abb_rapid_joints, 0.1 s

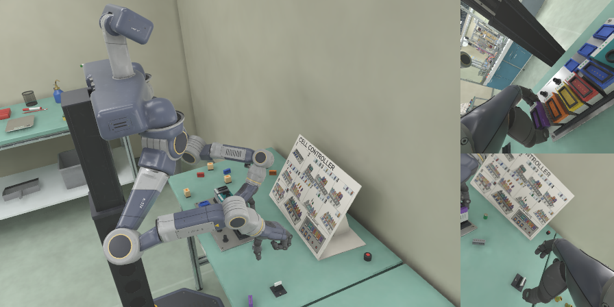R joints -42 -46 69 117 56 -60 -22, 309 -381 151, 0 0 -100, 100 9 0, 75, tips 15 2 124, 24 92 125, 6 91 125, -10 40 66, -22 39 59. L joints -25 38 -28 54 53 -103 -133, 330 -117 79, 2 -25 -97, 100 1 1, 50, tips 15 -14 124, 23 -79 125, 6 -79 125, -10 -43 56, -22 -42 51. Torso joints 680. Base. Camera -68 -1171 986, 29 82 -49, 92 -38 -9
T_ROB_R: MoveAbsJ [-41.9,-46.0,68.8,117.3,55.8,-60.1,-22.5], vmax, fine, tool0;
T_ROB_R: g_MoveTo 74.7;
T_ROB_R: Set_thumb [15.2,1.8,124.1];
T_ROB_R: Set_index [24.1,91.6,125.1];
T_ROB_R: Set_middle [6.1,91.5,125.5];
T_ROB_R: Set_ring [-9.9,40.1,65.6];
T_ROB_R: Set_little [-21.7,39.4,59.4];
T_ROB_L: MoveAbsJ [-25.0,38.0,-27.8,54.0,52.7,-103.2,-133.2], vmax, fine, tool0;
T_ROB_L: g_MoveTo 50.3;
T_ROB_L: Set_thumb [14.9,-13.7,124.4];
T_ROB_L: Set_index [23.3,-79.0,125.4];
T_ROB_L: Set_middle [5.8,-79.1,125.1];
T_ROB_L: Set_ring [-10.4,-42.7,56.0];
T_ROB_L: Set_little [-21.9,-41.9,50.9];
Set_torso [680.4];
Set_base [0.0,0.0,0.0];

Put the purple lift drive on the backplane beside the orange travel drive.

T_ROB_R: g_MoveTo 75.1;
T_ROB_R: Set_thumb [15.3,1.5,124.1];
T_ROB_R: Set_index [24.1,92.3,125.1];
T_ROB_R: Set_middle [6.0,91.4,125.5];
T_ROB_R: Set_ring [-9.9,40.2,65.5];
T_ROB_R: Set_little [-21.5,39.4,59.5];
T_ROB_L: MoveAbsJ [-25.1,37.6,-27.7,53.2,53.2,-102.7,-134.6], vmax, fine, tool0;
T_ROB_L: g_MoveTo 35.2;
T_ROB_L: Set_thumb [16.6,-40.3,118.9];
T_ROB_L: Set_index [22.2,-65.4,123.5];
T_ROB_L: Set_middle [5.5,-67.1,122.0];
T_ROB_L: Set_ring [-10.6,-42.3,55.9];
T_ROB_L: Set_little [-21.3,-41.4,51.0];
